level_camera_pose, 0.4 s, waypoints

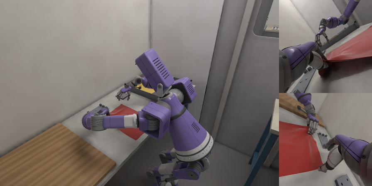R -166 874 1320, -24 97 -7, -92 -25 -31, 69, tips 15 5 124, 21 89 125, 4 89 125, -13 89 122. L -280 926 1146, 29 81 50, -42 58 -70, 0, tips 10 -40 124, 18 -50 125, 3 -49 127, -12 -47 122. Base. Camera 1760, -1 52 85, 100 2 0
R459718580476597493408475469069t500500500i500500500m500500500r500500500 L430731537529581550458558430000t500500500i500500500m500500500r500500500 B500500500

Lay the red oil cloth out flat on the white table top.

R459718580476597493408475469070m500499500 L427732538528587541450549429000t507478492i502514494m501509495
